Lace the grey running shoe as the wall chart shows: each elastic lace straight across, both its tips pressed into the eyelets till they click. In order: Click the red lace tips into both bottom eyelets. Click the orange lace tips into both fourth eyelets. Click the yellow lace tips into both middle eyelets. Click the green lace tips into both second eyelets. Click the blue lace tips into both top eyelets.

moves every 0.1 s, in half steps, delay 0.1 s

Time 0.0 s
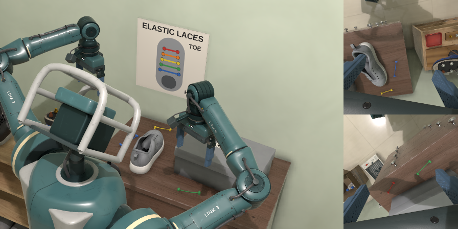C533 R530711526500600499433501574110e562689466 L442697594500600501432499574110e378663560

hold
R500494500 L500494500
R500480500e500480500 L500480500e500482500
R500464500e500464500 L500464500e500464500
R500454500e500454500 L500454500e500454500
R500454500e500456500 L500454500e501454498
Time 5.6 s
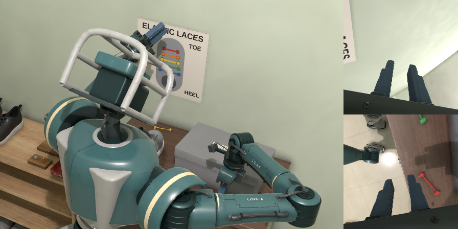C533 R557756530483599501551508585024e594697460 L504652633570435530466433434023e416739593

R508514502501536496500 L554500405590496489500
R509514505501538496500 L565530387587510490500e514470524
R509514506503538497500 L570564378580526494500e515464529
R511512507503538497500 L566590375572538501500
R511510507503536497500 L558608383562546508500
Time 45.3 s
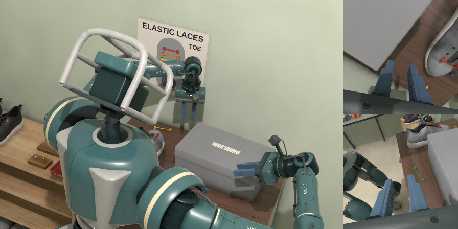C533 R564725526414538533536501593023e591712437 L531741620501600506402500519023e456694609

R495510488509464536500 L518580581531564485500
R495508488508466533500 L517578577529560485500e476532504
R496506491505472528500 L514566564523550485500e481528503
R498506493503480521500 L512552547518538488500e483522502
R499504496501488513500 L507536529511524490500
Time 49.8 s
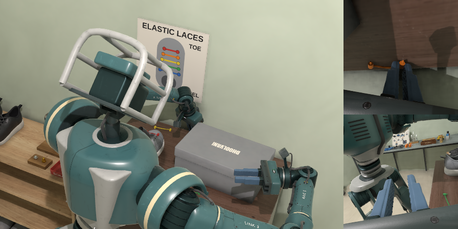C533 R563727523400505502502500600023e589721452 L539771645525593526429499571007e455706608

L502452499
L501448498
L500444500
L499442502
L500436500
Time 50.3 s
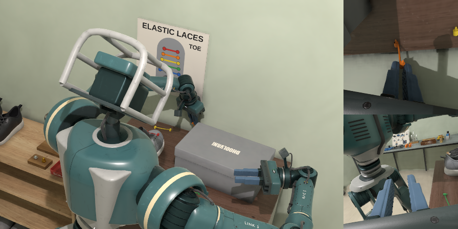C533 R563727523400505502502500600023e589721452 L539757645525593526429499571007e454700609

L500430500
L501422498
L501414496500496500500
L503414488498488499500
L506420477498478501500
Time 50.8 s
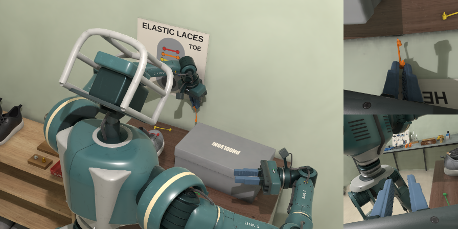C533 R563727523400505502502500600023e589721452 L539736644524593527427500568007e454691609

L506432460498462501500
L506444446498448501500
L507456434498436501500
L509464426497426503500
L509470420495422503500
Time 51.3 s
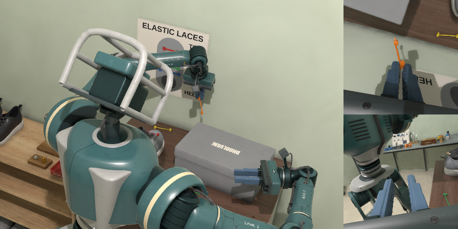C533 R563727523400505502502500600023e589721452 L541722629508594532403500525007e463683606

L511472420496420501500
L511474420496420499500e556472467
L511476418496420499500e552450460
L509476418494420498500e543436456
L509476420495420497500e538434452
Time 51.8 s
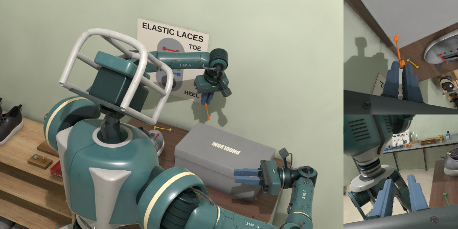C533 R563727523400505502502500600023e589721452 L545715608486595526411499455007e477672597

L509478420497420497500e534442451
L509480420497420497500e531454454
L509480420497420497500e527466460
L509482420497420495500e521480468
L509484418499420496500e517486476
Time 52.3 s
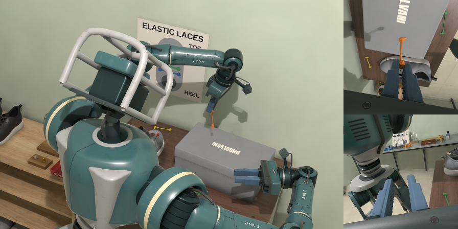C533 R563728523400505502502500600023e589721452 L547710587476597509463500407007e485661585

L509486418499420496500e511488480
L509488420499420496500
L509490420499420496500
L509490420501420496500
L509492420501420496500
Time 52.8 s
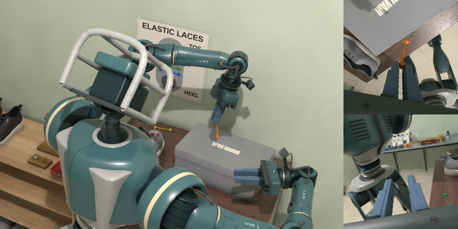C533 R563727523400505502502500600023e589721452 L550707566480598492535500406007e486657581

L509496420503420497500
L508498422503420497500
L509500420503420497500
L511502420503420497500
L511508420502420499500
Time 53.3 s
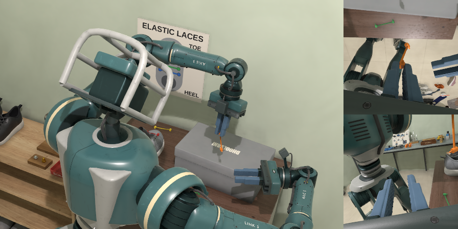C533 R563727523400505502502500600023e590721452 L552706545492598484588500453007e485651576

L510512422502420499500
L509514428504426499500
L507514436504436499500
L506512448502448499500
L503510464500462500500
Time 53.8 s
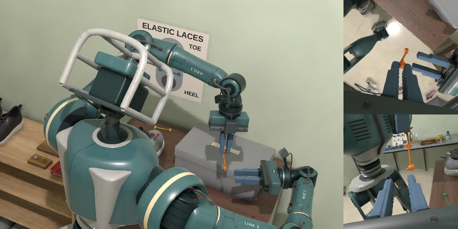C533 R563727523400505502502500600023e589721452 L554710527502599486599499513007e486643566

L502506478500478500500
L503502490500488500500
L501500496
L501500498
hold
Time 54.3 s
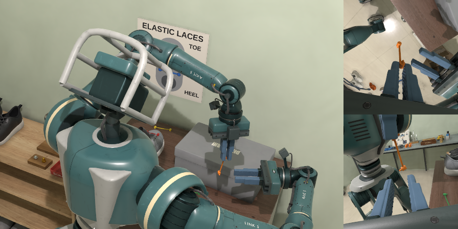C533 R563727523400505502502500600023e589721452 L554711523504599486597500524007e486642563

hold
hold
B500500503
B500499510
B499496519
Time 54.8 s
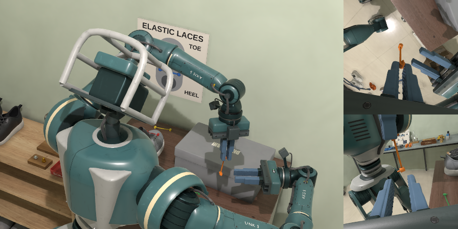C533 R563727524400505501501500600023e590721453 L554711524504599486597500525007e486642563

B499494529
B499492538
B499491547
B499490555
B499488562
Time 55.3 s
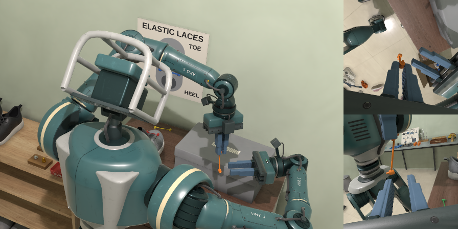C533 R559727534401505486486500599023e596721469 L549711533506599487592500539007e476642562

B499487568
B499486574
B499485578
B498484581
B498484583
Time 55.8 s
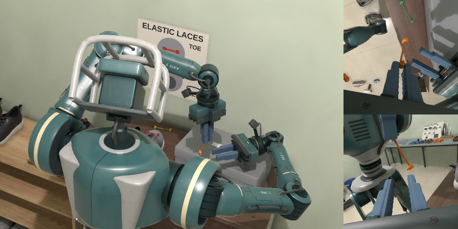C533 R547727551409505460460500592023e600721498 L538711548509599489578500562007e460642556

L500500500 B499484584
B499484584
B499485582
B499485579
B499486575
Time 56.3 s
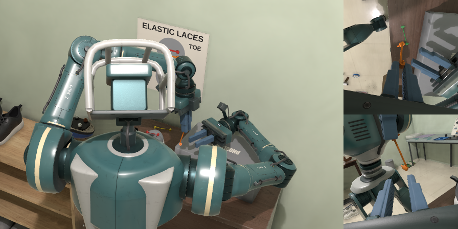C533 R528727566425505434434500575023e595721531 L521711560512599492556500583007e444642544

B498486570
B498488564
B499489558
B499490550
B499492542
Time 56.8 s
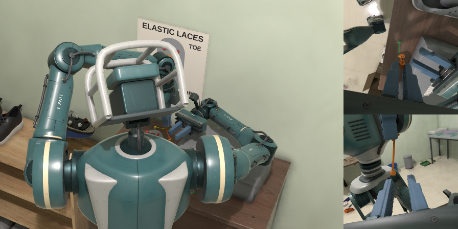C533 R512727573442505419419500558023e585721554 L507711565514599495536500593007e435642532

B499494533
B500496523
B500497513
hold
hold
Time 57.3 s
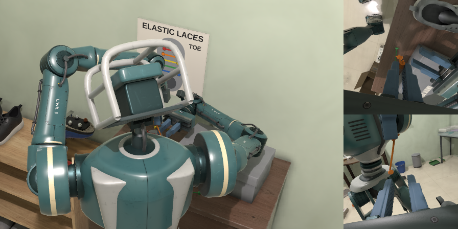C533 R507727574448505415415500552023e581721561 L502711566514599496528500596007e433642528

hold
hold
hold
hold
hold
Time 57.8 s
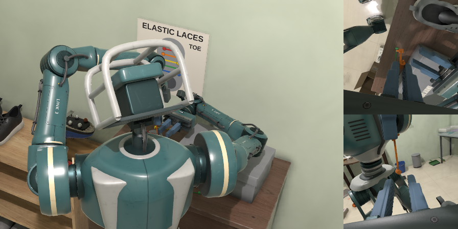C533 R507727574448505415415500552023e581721561 L502711566514599496528500596007e433642528

hold
hold
hold
hold
hold
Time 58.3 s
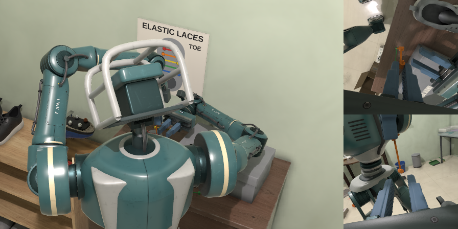C533 R507727574448505415415500552023e581721561 L502711566514599496528500596007e433642528

hold
hold
hold
hold
hold
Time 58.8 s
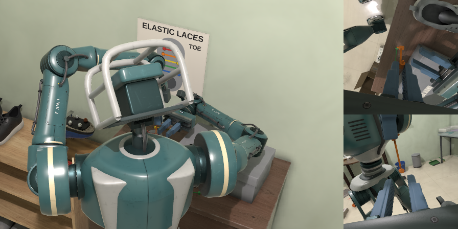C533 R507727574448505415415500552023e581721561 L502711566514599496528500596007e433642528

B498499493
B495496478
B491493460
B488490445
B486488436
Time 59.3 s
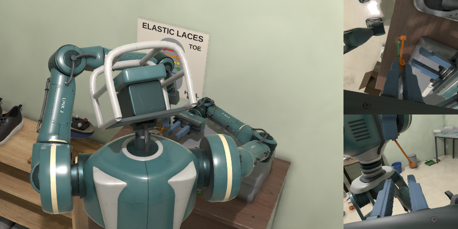C533 R521727569439505421421500561023e593721549 L515711562513599495538500592007e442642531

B485488433
B485489436
B487490444
B491492458
B495496476
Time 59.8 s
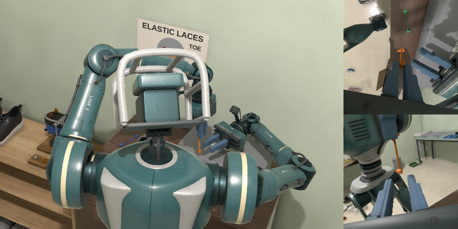C533 R548727555424505436435500576023e614721520 L541711549512599492557500582007e463642535

B498498489
B499496485
B499492469
B497487451
B496484439
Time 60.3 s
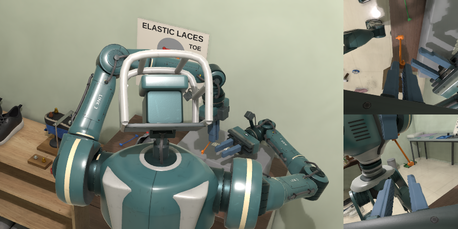C533 R559727549418505443443500582023e622721507 L552711544511599491565500576007e473642537

B495482434
B495482434
B495484440
B496488452
B498492469
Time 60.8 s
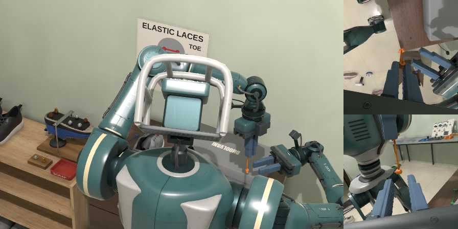C533 R586727530407505463463500593023e637721476 L577711527509599489580500560007e499642538

B499496487
hold
hold
hold
hold
